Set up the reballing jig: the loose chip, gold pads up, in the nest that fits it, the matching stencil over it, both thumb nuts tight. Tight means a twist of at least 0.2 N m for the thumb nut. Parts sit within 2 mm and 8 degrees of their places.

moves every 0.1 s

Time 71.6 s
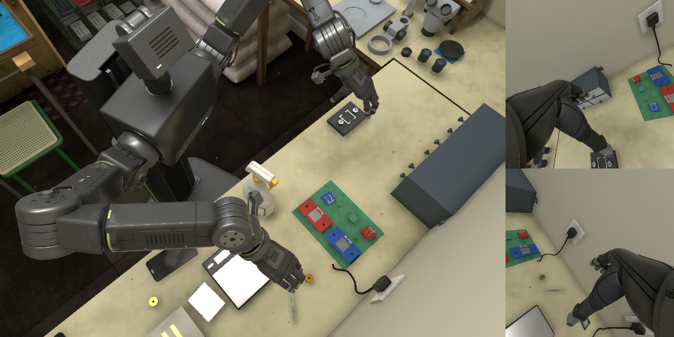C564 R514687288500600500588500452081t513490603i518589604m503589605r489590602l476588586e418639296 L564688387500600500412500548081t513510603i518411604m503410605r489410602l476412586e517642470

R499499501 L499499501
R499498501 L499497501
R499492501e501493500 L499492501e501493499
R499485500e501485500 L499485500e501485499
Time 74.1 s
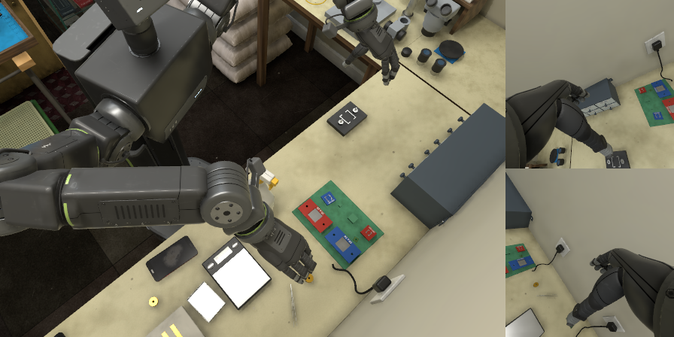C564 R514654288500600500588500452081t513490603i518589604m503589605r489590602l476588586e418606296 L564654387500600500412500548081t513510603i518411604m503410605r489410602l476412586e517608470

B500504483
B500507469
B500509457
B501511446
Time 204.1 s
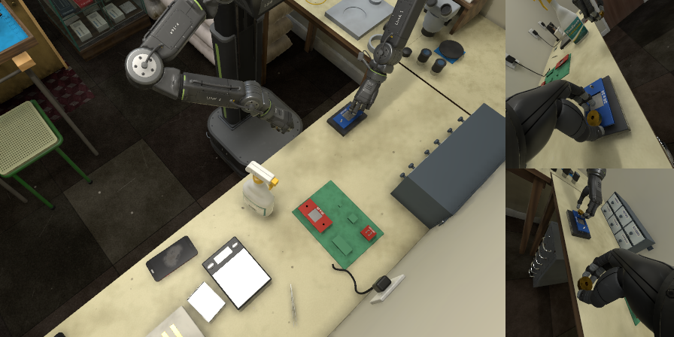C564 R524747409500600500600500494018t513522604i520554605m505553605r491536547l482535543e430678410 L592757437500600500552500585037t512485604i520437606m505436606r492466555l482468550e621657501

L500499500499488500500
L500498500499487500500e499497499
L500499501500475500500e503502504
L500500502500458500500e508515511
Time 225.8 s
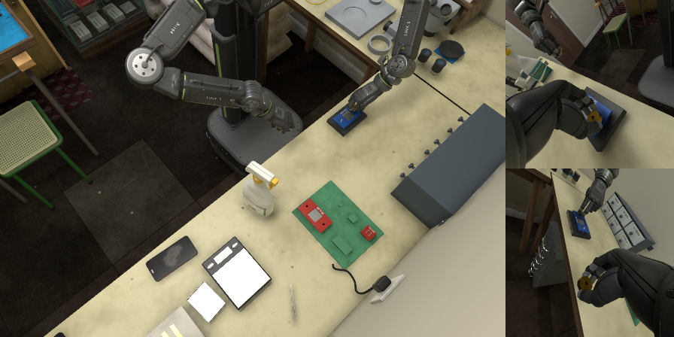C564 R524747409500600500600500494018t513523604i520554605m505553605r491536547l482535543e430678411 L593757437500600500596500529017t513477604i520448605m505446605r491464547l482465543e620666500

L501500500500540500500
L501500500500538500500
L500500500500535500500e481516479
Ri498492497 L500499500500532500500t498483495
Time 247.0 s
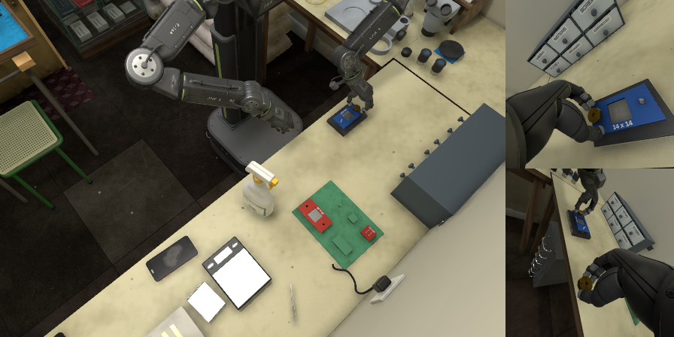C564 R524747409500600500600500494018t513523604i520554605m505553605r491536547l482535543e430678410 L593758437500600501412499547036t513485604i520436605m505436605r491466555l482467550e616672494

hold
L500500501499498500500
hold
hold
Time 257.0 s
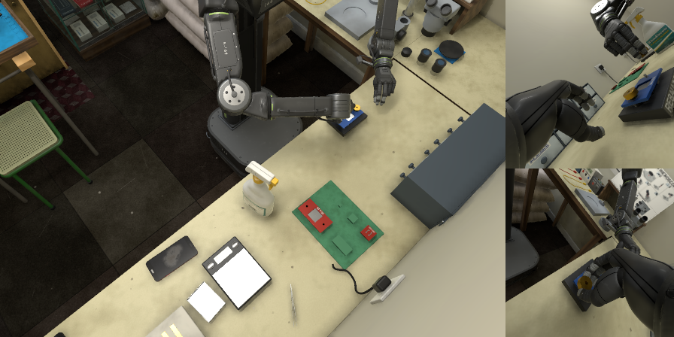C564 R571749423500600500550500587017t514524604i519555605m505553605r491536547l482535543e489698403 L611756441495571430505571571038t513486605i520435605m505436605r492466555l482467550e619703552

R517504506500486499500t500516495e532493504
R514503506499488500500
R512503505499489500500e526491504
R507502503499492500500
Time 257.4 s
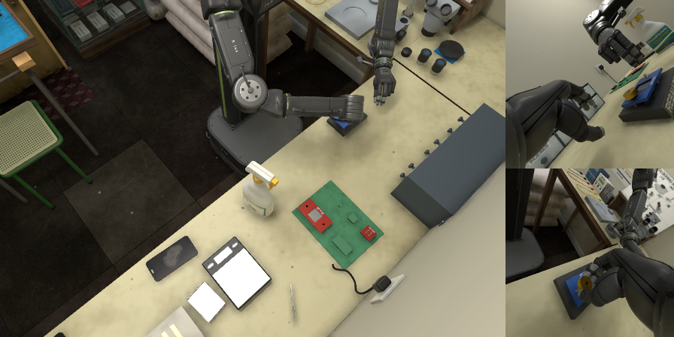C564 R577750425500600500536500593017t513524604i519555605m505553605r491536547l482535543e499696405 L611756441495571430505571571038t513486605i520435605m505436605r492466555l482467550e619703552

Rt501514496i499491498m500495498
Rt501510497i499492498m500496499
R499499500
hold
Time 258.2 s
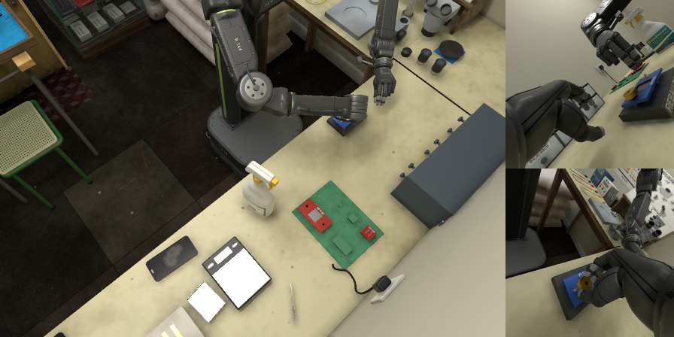C564 R578751425500600500532500595018t512524604i520555605m505553605r491536547l482535543e501695405 L611756441495571430505571571038t513486605i520435605m505436605r492466555l482467550e619703552

hold
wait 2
R499502500
R500505500e504498500
R500508500
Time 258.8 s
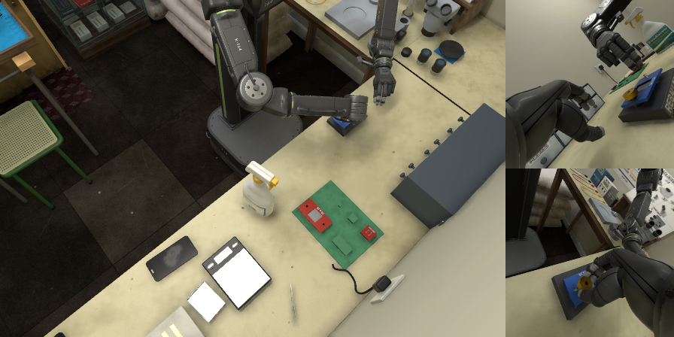C564 R578752425500600500532500595018t512524604i520555605m505553605r491536547l482535543e501695405 L611755441495571430505571571038t513486605i520435605m505436605r492466555l482467550e619703552

R500508500e506497500 L499499500
R500508501
R500507501
R500504501
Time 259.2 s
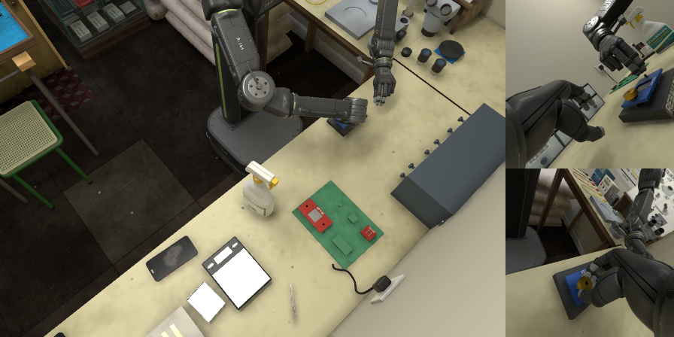C564 R579755424500600500532500595018t512524604i520555605m505553605r491536547l482535543e502694405 L611755441495571430505571571038t513486605i520435605m505436605r492466555l482467550e619703552

hold
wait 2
R499500500
R499501500
R499503500
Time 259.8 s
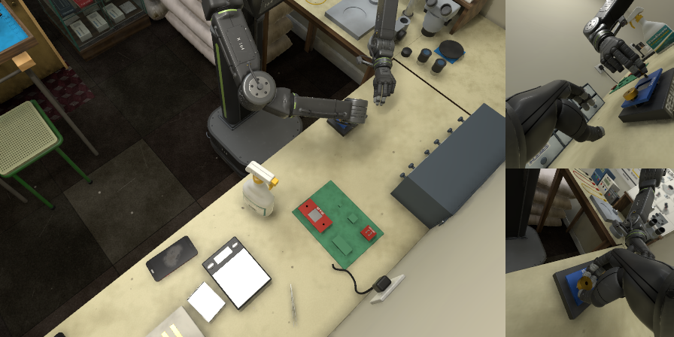C564 R579755424500600500532500595018t512524604i520555605m505553605r491536547l482535543e503695406 L611755441495571430505571571038t513486605i520435605m505436605r492466555l482467550e619703552

R499504501
R499504501
R499504500
R499503500
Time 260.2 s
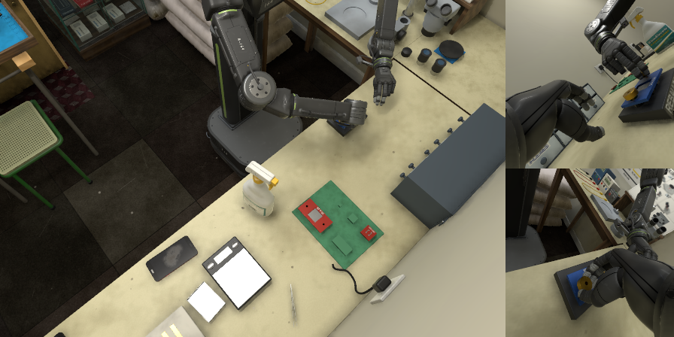C564 R579757425500600500532500595018t513523604i520555605m505553605r491536547l482535543e503696406 L611755441495571430505571571038t513486605i520435605m505436605r492466555l482467550e619703552

R500502500t502512497
R500502500t502514496i499491498m500495499
Rt502516495i499491497m500495498
Rt502517495i499490497 L499499500
hold
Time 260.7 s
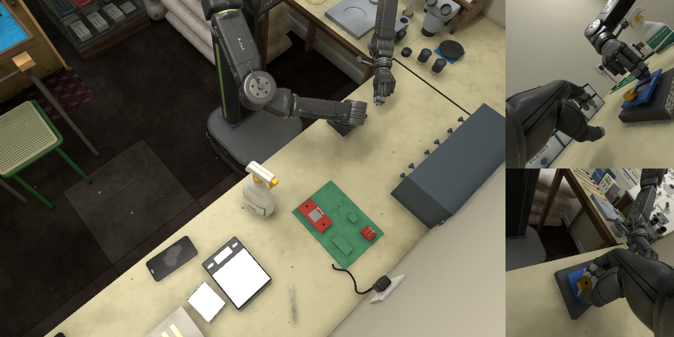C564 R579757424500600500532500595017t513523604i520554605m505552604r491536547l482535543e503696406 L611755441495571430505571571038t513486605i520435605m505436605r492466555l482467550e619703552

hold
R499501501500501500500
hold
R499501501500502500500
R499501501500502500500
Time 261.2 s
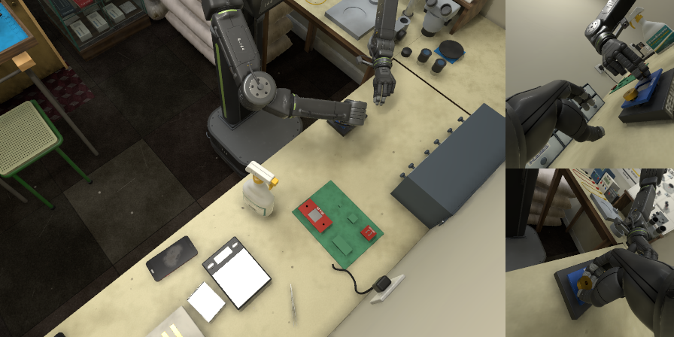C564 R579757425500600500533500594017t513523604i520554605m505552604r491536547l482535543e503696406 L611755441495571430505571571038t513486605i520435605m505436605r492466555l482467550e619703552

R499501501500503500500
R499501500500505500500
R499501500500509500500
R499501501500514500500
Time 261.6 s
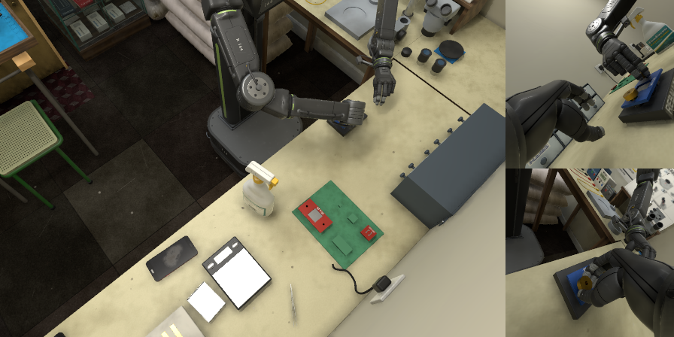C564 R579757424500600500538500592017t513523604i520554605m505552604r491536547l482535543e501696406 L611755441495571430505571571038t513486605i520435605m505436605r492466555l482467550e619703552

R499501501500520500500
R499501500500525500500e482499493
R499501500500528500500
R499501500500531499500
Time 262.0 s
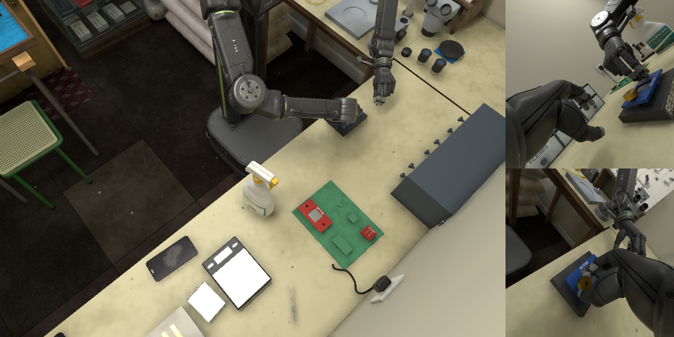C564 R579757424500600500562500579017t513523604i520554605m505552604r491536547l482535543e496696404 L611755441495571430505571571038t513486605i520435605m505436605r492466555l482467550e619703552

R499501500500534499500
R498501501500536499500
R499500501500538500500
R498501501500539500500
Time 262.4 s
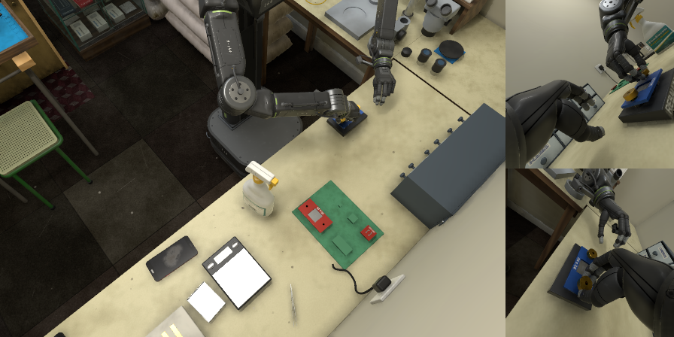C564 R579757424500600499586501552017t512523604i520554605m505552604r491536547l482535543e489695402 L611755441495571430505571571038t513486605i520435605m505436605r492466555l482467550e619703552

R498501502500540500500
R499501502500541499500
R499501502500542499500
R499501502500543499500t505517495
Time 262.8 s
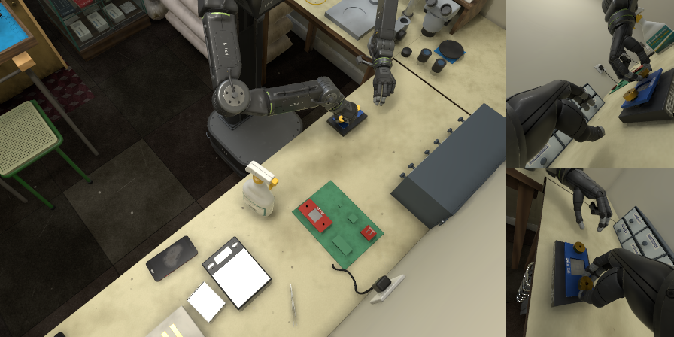C564 R579757424499600500600501500017t511524604i520554605m505553604r491536547l482535543e485700403 L611755441495571430505571571038t513486605i520435605m505436605r492466555l482467550e619703552

R499501502500543499500
R499501502499542499500e509523518
R499500502499540500500t507517495
R499500502499538500500
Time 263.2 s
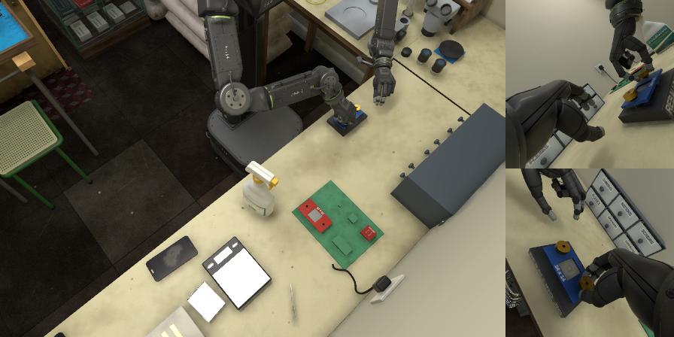C564 R579757424499600500588501452017t511524604i520554605m505553604r491536547l482535543e486708409 L611755441495571430505571571038t513486605i520435605m505436605r492466555l482467550e619703552

R500500503500535500500e523504508
R501500505500532499500e540463485
R500500504500529500500e556430474
R499500502500528500500e563418480
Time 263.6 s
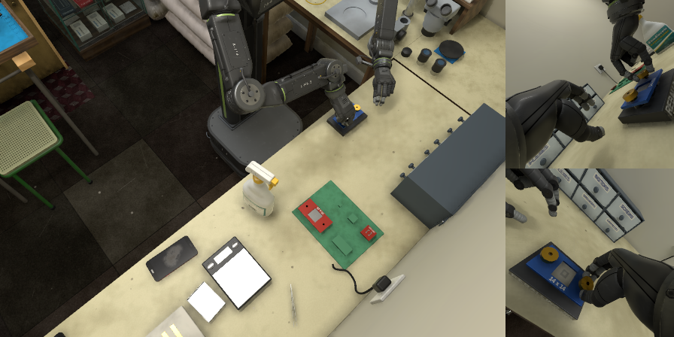C564 R579758425501600501563500422017t510524604i520554605m505554605r491536547l482535543e498700407 L611755441495571430505570571038t513486605i520435605m505436605r492466555l482467550e619703552

R499500500499526501500e557430495
R499500500499524501500t509516495i498489496m499492498e548448505
R500500499499517501500e533468508
hold
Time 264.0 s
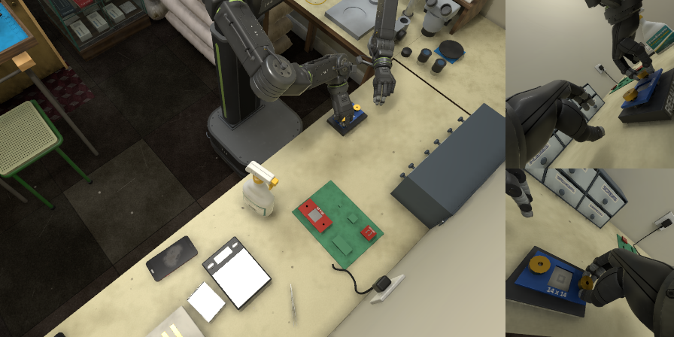C564 R578758424500600500539500408017t512524604i520554605m504553605r491536547l482535543e514680406 L611755441495571430505571571038t513486605i520435605m505436605r492466555l482467550e619703552

R500500500m500495499
hold
hold
Rt504516495i499490497m501497499e503497502
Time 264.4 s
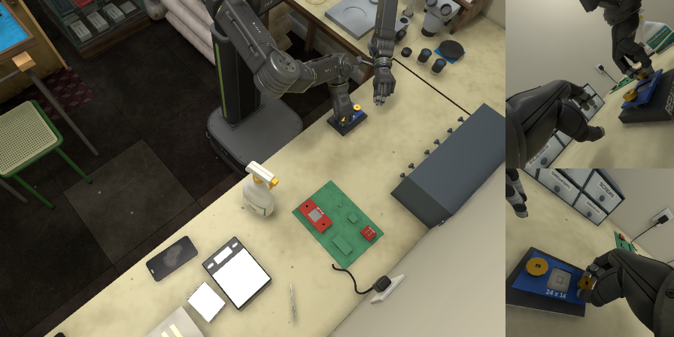C564 R578758424500600500537500407017t514523604i520554605m504552605r491536547l482535543e516678406 L611755441495571430505571571038t513486605i520435605m505436605r492466555l482467550e619703552

R501501501500499500500t502507498i499496499m500499499
Rt500499500i500501500m499500500e504494501
R500501501500498500500m499501500
R500500501500497500500t500499500i500502500m500502500
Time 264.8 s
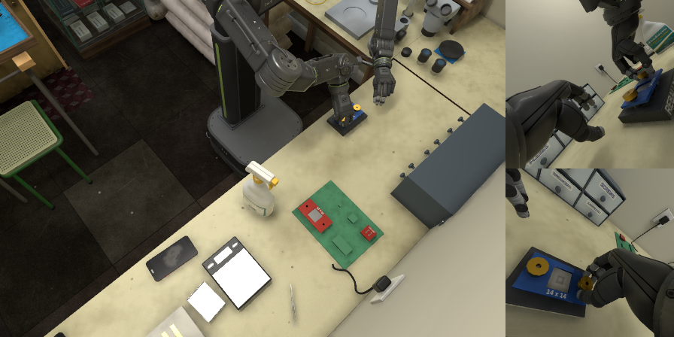C564 R578758424500600500538500407020t514522604i520556605m504552605r491536547l482535543e517677406 L611755441495571430505571571038t513486605i520435605m505436605r492466555l482467550e619703552

R500499500500495500500t500498500i500502500m500503500
R499499499500487500500t501496500i500504500m500504500
R499499499500478500500t500493500i500507500m501511500r500500501l501498502
R499499499501469500500m501509500r500498505l500499502e485487489
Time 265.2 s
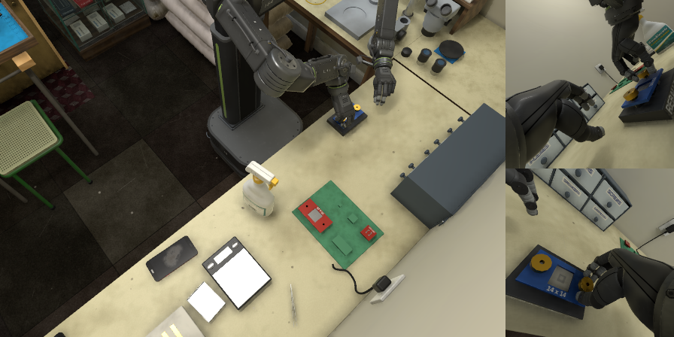C564 R579758424499600500550500414028t514518605i520560605m504558605r491536547l482535543e515675405 L611755441495571430505571571038t513486605i520435605m505436605r492466555l482467550e619703552

R499499499501462500500t499497500m501506500r500499504l500498505
R499499500501456500500l500499504
R499498500500451499500r501499503l500500503e471493486
R498498500500447499500l501500501
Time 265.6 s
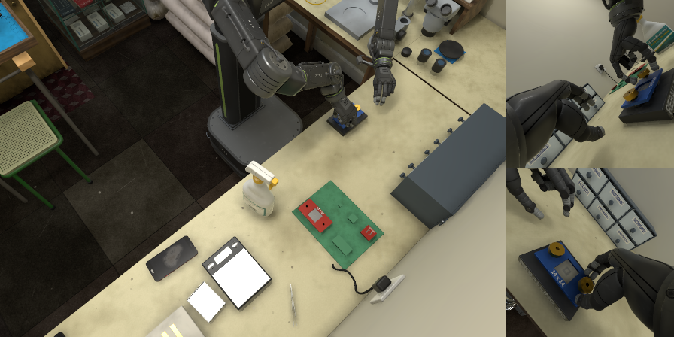C564 R579758424499600500586501448036t513515605i520563605m505564605r491534552l482533548e508671401 L611755441495571430505571571038t513486605i520435605m505436605r492466555l482467550e619703552

R498498499501444499500r500499503l501500501e481486491
R499499500501441499500r500500502l501500502
R500499501501442499500
R501497500501455499500l500500501
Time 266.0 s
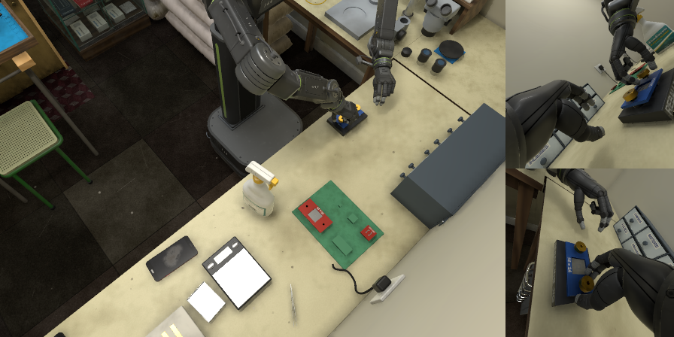C564 R579758425499600500599501515036t513515605i520563605m505564605r492534555l482533550e506663400 L611755441495571430505571571038t513486605i520435605m505436605r492466555l482467550e619703552

R501496499501471499500
R500496499501483499500e514489508
R498498499500487500500e505499503
R497500499500488501500
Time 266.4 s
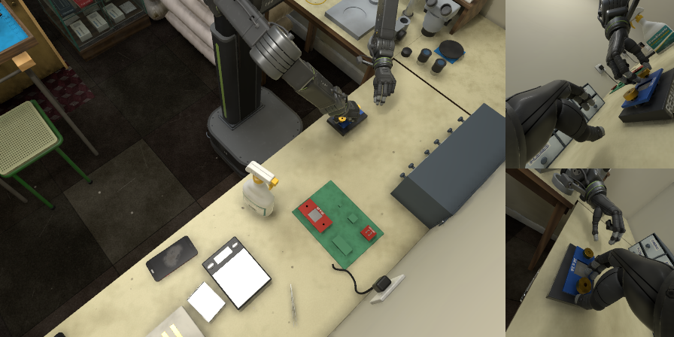C564 R579757424501600500590499543036t513515605i520563605m505564605r492534555l482533550e513656403 L611755441495571430505571571038t513486605i520435605m505436605r492466555l482467550e619703552

R497500499499488501500
R499499500500488500500
R499499501500488500500
R499500500500487500500
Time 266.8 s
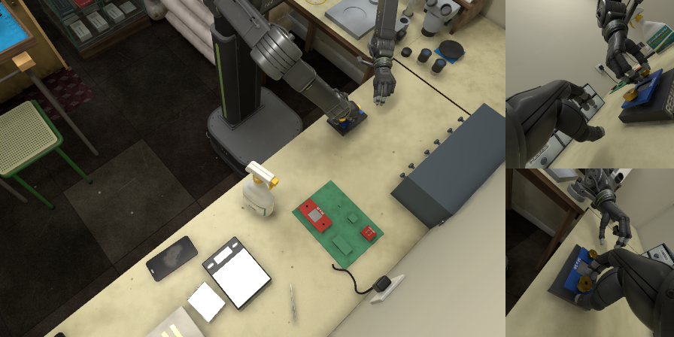C564 R579757424500600500583500556036t513515605i520563605m505564605r492534555l482533550e514657404 L611755441495571430505571571038t513486605i520435605m505436605r492466555l482467550e619703552

R499500500500484500500
R500499501500471499500e503518500
R500499502500457499500e502530500 Le500499498
R499499500500449500500e504540503
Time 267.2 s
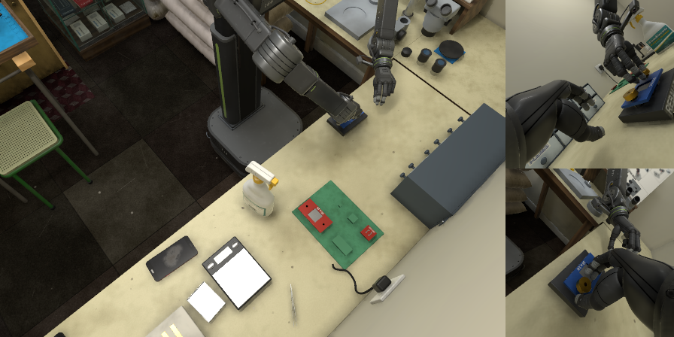C564 R579757425501600501561499579036t513515605i520563605m505564605r492534555l482533550e515661404 L611755441495571430505571571038t513486605i520435605m505436605r492466555l482467550e619703552

R498500498499448501500e511540509
R498500499499452501500e516537514
R498500501500456500500e519532518
R499499501500462500500
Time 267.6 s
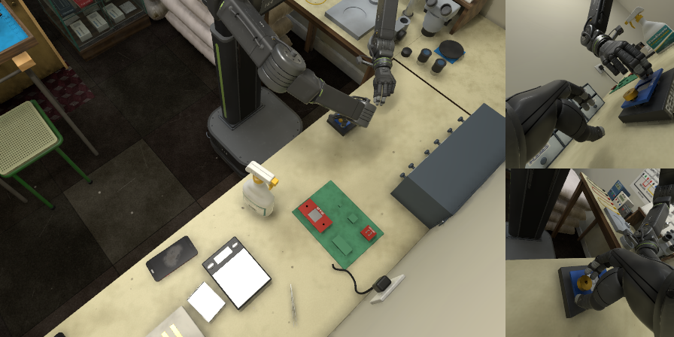C564 R579757424500600500506500600036t513515605i520563605m505564605r492534555l482533550e519674407 L611755441495571430505571571038t513486605i520435605m505436605r492466555l482467550e619703552

R499499501500469500500
R499499502500480500500
hold
hold
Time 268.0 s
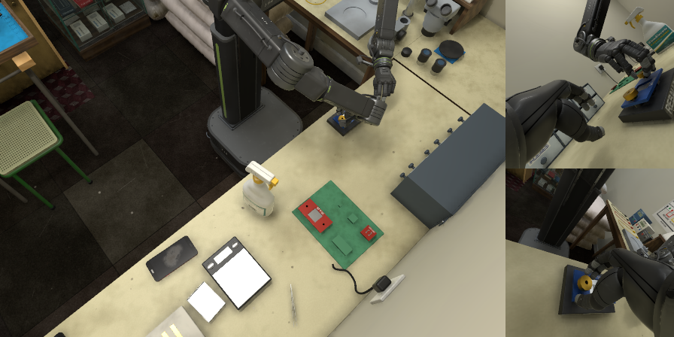C564 R579757425500600501477499597036t513515605i520563605m505564605r492534555l482533550e524677412 L611755441495571430505571571038t513486605i520435605m505436605r492466555l482467550e619703552

hold
hold
hold
R499499500500501500500t500504500i500498500m500497500
R499499501t500505500i500496500m500495500
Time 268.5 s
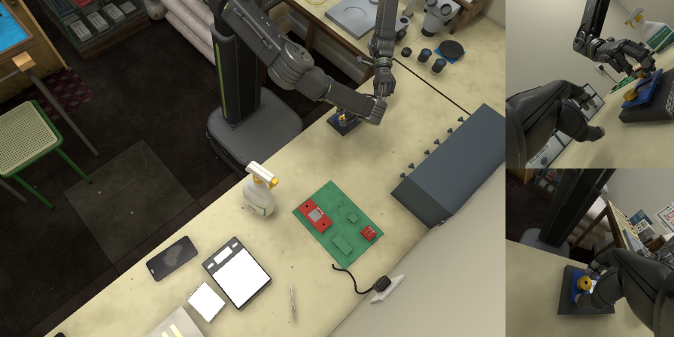C564 R579757425500600500477500597033t513516605i520563605m505562605r492534555l482533550e524677412 L611755441495571430505571571038t513486605i520435605m505436605r492466555l482467550e619703552

R499499501500502500500
R498500501500502500500t499505500i500496500m500495500
R498500501500503500500t499504500i500496500m500495500
R498500501500504500500t500504500
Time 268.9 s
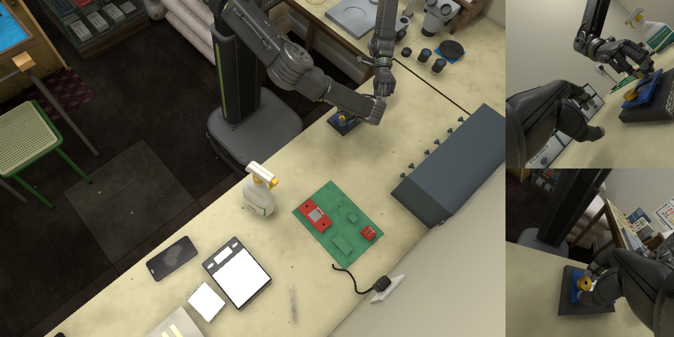C564 R579757425500600500480500598022t512522605i520558605m505556605r492534555l482533550e524677412 L611755441495571430505571571038t513486605i520435605m505436605r492466555l482467550e619703552

R498499501500505500500t500504500i500496500m500495500
R498499501500506500500t500499500i500496500m500495500
R498499500500511500500
R498499500500518500500t501505499i500499500m500499499
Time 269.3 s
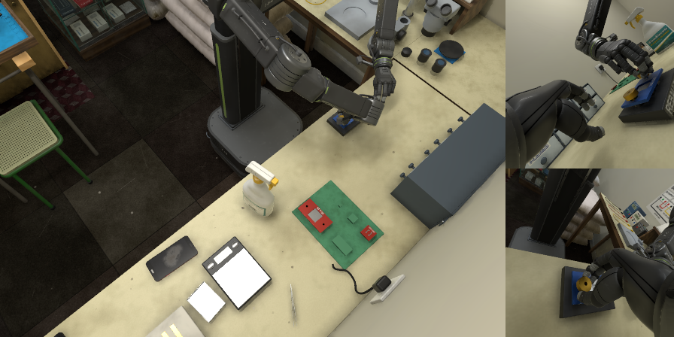C564 R579757425500600500490500599021t512520605i520555605m505553606r492534555l482533550e522676410 L611755441495571430505571571038t513486605i520435605m505436605r492466555l482467550e619703552

R498499499500525499500t502514497i499498499m500497498r500500499l500500498
R498499499500530499500t503520494i499494498m500494497r500500497
R498499500500534500500t503520494i499492498m500492497l501500498
R498499501500537500500m500491496l501500498
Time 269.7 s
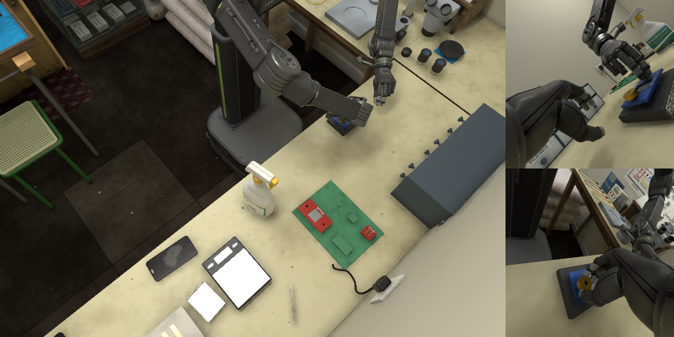C564 R579757425500600500526500597017t511524604i520555605m505553605r492534553l482533548e515674405 L611755441495571430505571571038t513486605i520435605m505436605r492466555l482467550e619703552

R498499501500541500500r500500498
R497499501500544499500i499492497r500500498l500500498
R497499500500546499500t504518494r500500498l500500498
R497499501501546500500
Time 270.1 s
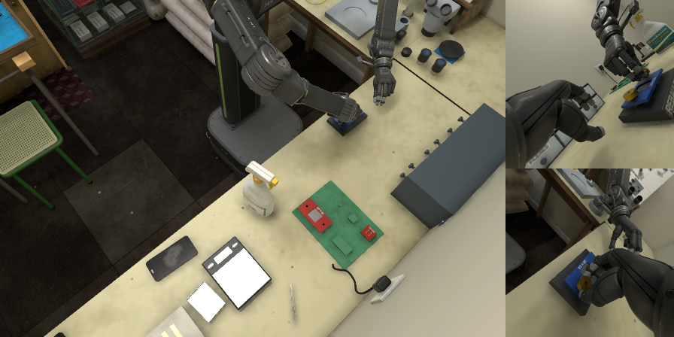C564 R579757424500600499566501575017t511524604i520555605m505553605r492533551l482533546e508667400 L611755441495571430505571571038t513486605i520435605m505436605r492466555l482467550e619703552

R498499501501539500500t505518494r500500498l500500498
R498499501501531500500
R498498502500524499500
R499498502500522499500t505518494i498492498r499501499l500501499e513483508
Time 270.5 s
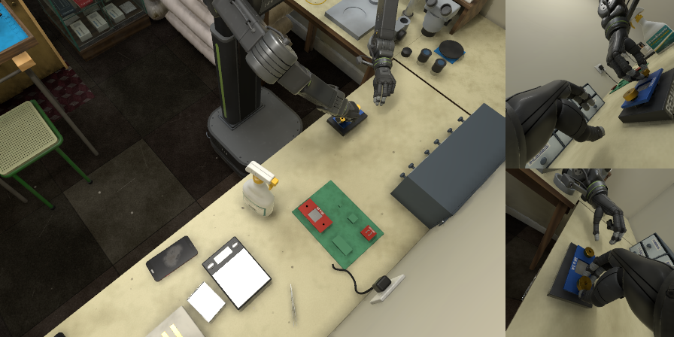C564 R579757424500600500591500542017t511524604i520555605m505552605r492533549l482533544e511658402 L611755441495571430505571571038t513486605i520435605m505436605r492466555l482467550e619703552

R499498502500524500500e508491505
R498499501499533501500
R498499501499542501500t506519494i499493498m500493497r500501499l500501499e496508497
R498499502499548501500e487523492
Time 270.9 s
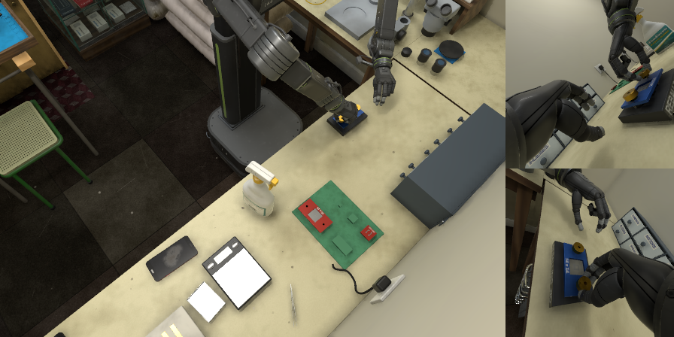C564 R579757424501600500600499499017t512523604i520554605m505551604r491535548l482534543e512656403 L611755441495571430505571571038t513486605i520435605m505436605r492466555l482467550e619703552

R498499502500549501500e483539491
R498499502500547501500e485547494
R498499502500546501500
R498499503500544501500
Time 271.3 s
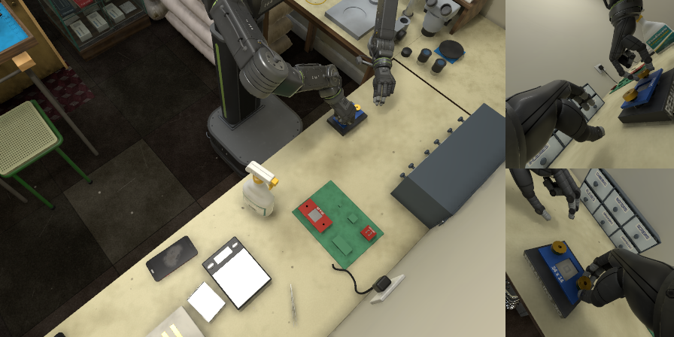C564 R578757424500600500584501445017t513523604i520554605m506551604r492535547l482535543e507669400 L611755441495571430505571571038t513486605i520435605m505436605r492466555l482467550e619703552

R499499503500541500500
R499499503499537500500e520514512
R500499503499534500500e526503514
R501499502499529500500e530493516
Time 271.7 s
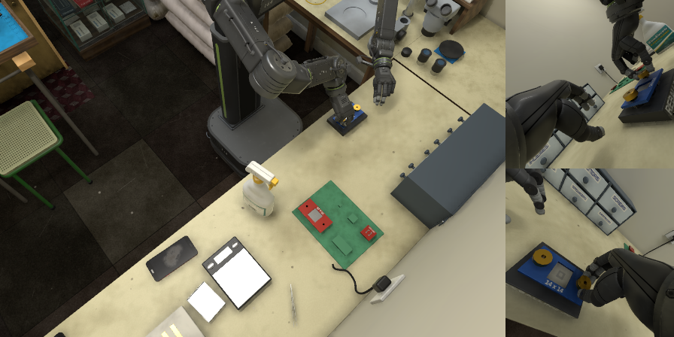C564 R578757424499600500556501417017t513524604i520555605m506552604r492535547l482535543e513675404 L611755441495571430505571571038t513486605i520435605m505436605r492466555l482467550e619703552

R501499502499524500500e527489515
R501499502500515500500
R501499501500507500500
hold
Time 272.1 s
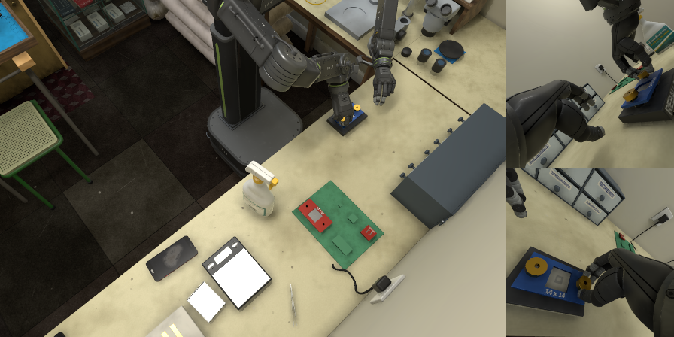C564 R578757424499600500536500407017t513524604i520555605m506552604r492535547l482535543e519672407 L611755441495571430505571571038t513486605i520435605m505436605r492466555l482467550e619703552

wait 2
Rt502513497i499495499m499496499r500501500
R501499501500499500500t501503500i500499500m500499500r500501500
R501499501500498500500t500499500i500501500m500501500r500499500
R501499500500497500500t500499500i500501500m501501500r500499500
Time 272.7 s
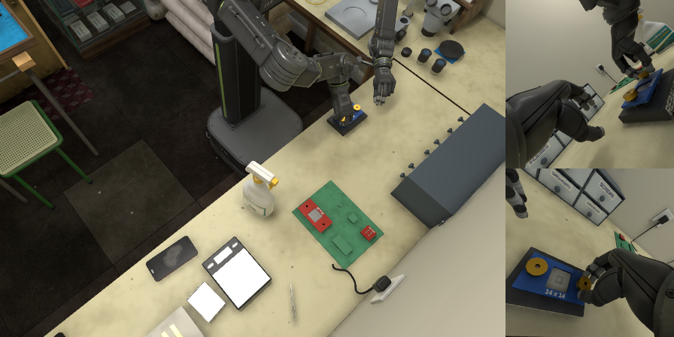C564 R578757424499600500537500407020t512522605i520556605m505553605r492535547l482535543e519672407 L611755441495571430505571571038t513486605i520435605m505436605r492466555l482467550e619703552

R501499500500496500500t501498500i500502500m500502500
R500499500500495500500t501498500i500503500m500502500
R499499500500487500500t501494500i500507500m500509500r500500501l500500501e496494497
R499500500500479499500t501493499m500509500r500500503l501498502
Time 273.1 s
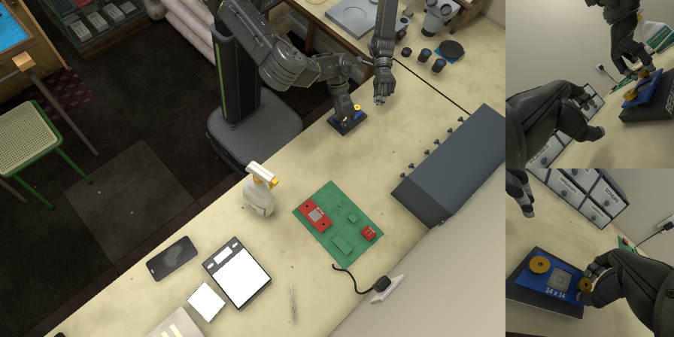C564 R579757424499600500547500412029t513518605i520560605m506558605r492534548l482535543e518671407 L611755441495571430505571571038t513486605i520435605m505436605r492466555l482467550e619703552

R498500500500469499500t500495499r500499503l500498504
R498500500501462500500t500498500i500502500r500499506l500499503e475497485
R498499500501456500500l500500502e466502482
R499499500500451500500t500501500l500500501e463504482
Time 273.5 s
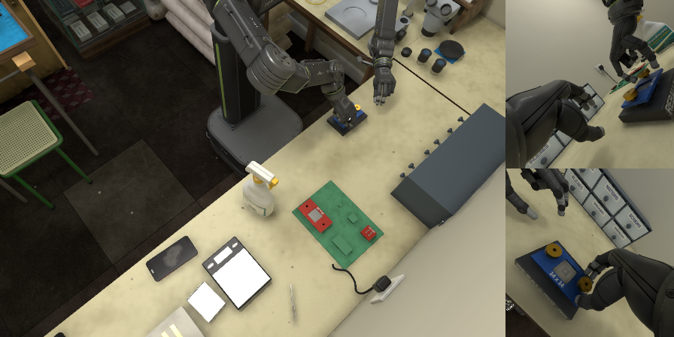C564 R579757424499600500581501442036t513514605i520563605m506563605r492533554l482533547e511669402 L611755441495571430505571571038t513486605i520435605m505436605r492466555l482467550e619703552

R499499500500447499500l500500501
R500499500501443499500r500500501l500500501e490478494
R500498500501441499500l500500501
R500497499501442499500l500500501
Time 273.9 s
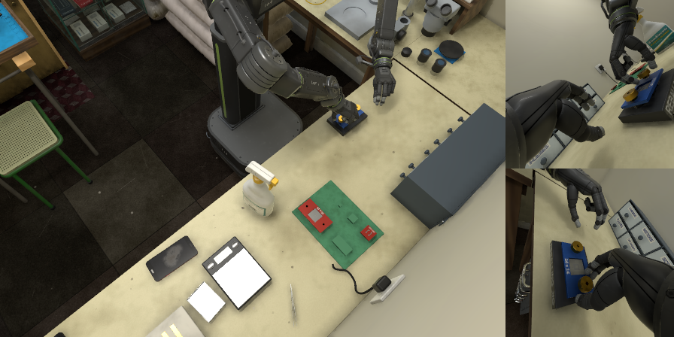C564 R579758425499600499600501506036t513515604i520563605m506563605r492533555l482533548e506664399 L611755441495571430505571571038t513486605i520435605m505436605r492466555l482467550e619703552

R499497499501454499500l500500501
R500496499501467499500l501500502e522481512
R499498500501477500500
R497500500500481501500
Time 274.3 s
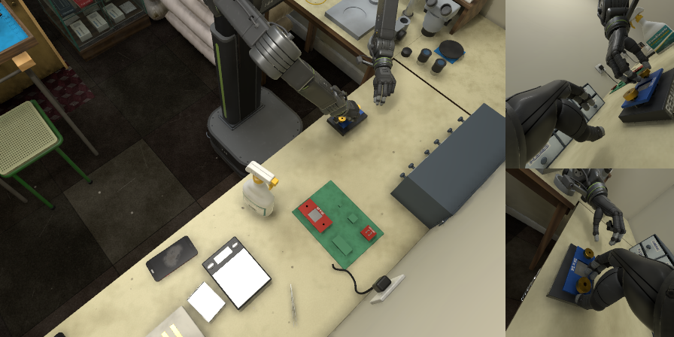C564 R579757425500600500589500545036t513515604i520563605m506563605r492533555l482533550e513656403 L611755441495571430505571571038t513486605i520435605m505436605r492466555l482467550e619703552

R498500500500483501500e504504502
R499499500500483500500
R499499501500481500500
R500499501500469500500e506513503
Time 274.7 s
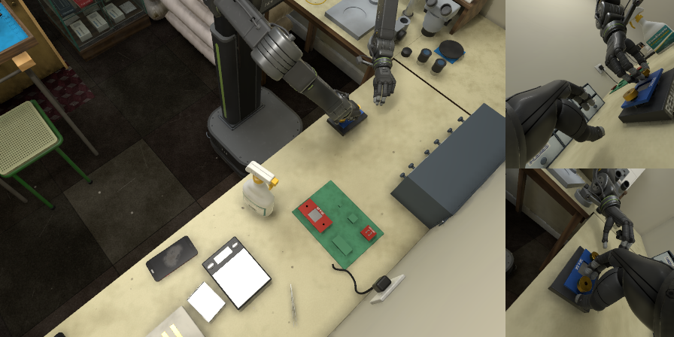C564 R579757425500600500577500564036t513515604i520563605m506563605r492533555l482533550e514657404 L611755441495571430505571571038t513486605i520435605m505436605r492466555l482467550e619703552

R500499501500456499500e507525502
R500499501500448500500e507536504 Le500502499
R499500500500448500500e510541508
R498500500500452500500e514540512
